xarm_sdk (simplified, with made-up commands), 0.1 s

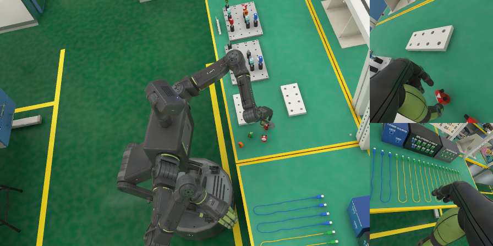R 318 -403 331, 0 0 -100, 94 -34 0, 96, tips 15 -12 123, 21 106 124, 4 106 125, -13 107 122, -28 104 102. L 466 183 62, 0 0 -100, -50 -86 0, 23, tips 15 -21 124, 15 -73 125, 6 -44 74, -10 -40 66, -21 -39 60. Camera 519 -871 1750, -24 51 -83, 97 15 -19
right.set_servo_cartesian([318.4, -402.9, 331.1, 179.9, -0.1, 70.1])
right.set_gripper_position(850)
right.move_thumb(15.0, -12.0, 123.1)
right.move_index(21.1, 105.7, 124.2)
right.move_middle(4.0, 106.2, 125.3)
right.move_ring(-12.5, 106.7, 121.6)
right.move_little(-28.1, 104.4, 102.2)
left.set_servo_cartesian([466.1, 183.1, 61.9, -179.8, 0.1, -30.3])
left.set_gripper_position(202)
left.move_thumb(15.2, -20.7, 124.1)
left.move_index(15.2, -73.3, 125.1)
left.move_middle(6.3, -43.8, 73.8)
left.move_ring(-9.7, -40.0, 65.6)
left.move_little(-21.4, -38.7, 59.5)

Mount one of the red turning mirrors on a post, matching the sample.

right.set_servo_cartesian([318.4, -403.2, 330.9, 179.8, -0.1, 70.1])
left.set_servo_cartesian([465.7, 183.2, 58.0, -179.8, 0.1, -30.3])
left.set_gripper_position(206)
left.move_thumb(15.3, -19.8, 124.1)
left.move_index(15.2, -73.5, 125.1)
left.move_middle(6.3, -44.0, 73.7)
left.move_ring(-9.8, -40.0, 65.8)
left.move_little(-21.2, -38.7, 59.5)
